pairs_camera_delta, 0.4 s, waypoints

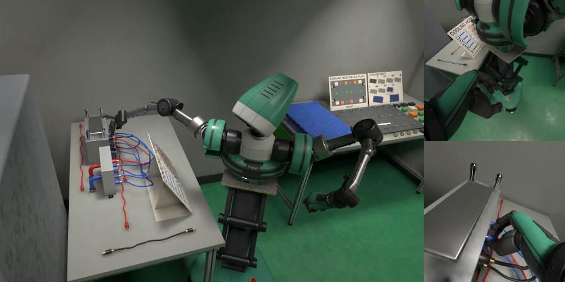R -626 -51 1968, -39 78 49, -26 -61 75, 12, tips 13 33 124, 24 58 125, 6 61 125, -10 43 56, -22 42 51. L 445 281 1343, 20 60 77, 87 26 -43, 29, tips 15 -25 124, 24 -69 125, 7 -68 125, -10 -40 66, -21 -39 60. Base. Camera 2093, 8 -82 -56

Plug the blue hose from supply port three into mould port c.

R: position x=+2 y=+2 z=+1 rotation rx=-0.2 ry=+0.2 rz=+0.3 grip=-1 thumb thumb_x=+0 thumb_y=-1 thumb_z=+0 index index_x=+0 index_y=+1 index_z=+0 middle middle_x=+0 middle_y=+1 middle_z=+1 ring ring_x=+0 ring_y=+0 ring_z=+0 little little_x=+1 little_y=-1 little_z=+1 | L: position x=+0 y=+0 z=-1 grip=+1 thumb thumb_x=+0 thumb_y=+0 thumb_z=+0 index index_x=+0 index_y=+0 index_z=+0 middle middle_x=+0 middle_y=-1 middle_z=+0 ring ring_x=+0 ring_y=+0 ring_z=+0 little little_x=+0 little_y=-1 little_z=-1 | base forward=+0 left=+0 turn_left=+0.0
